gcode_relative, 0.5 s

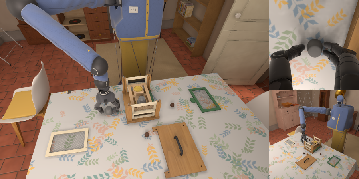R 743 -309 24, 0 0 -100, -1 100 0, 60, tips 0 -42 177, 15 40 178, -15 41 178. Base. Camera 1288 -224 785, -67 11 -73, 16 99 0

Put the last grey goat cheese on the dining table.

G91 G1 X1.1 Y7.4 Z50.3 A0.0 B0.0 C0.0 S61.5
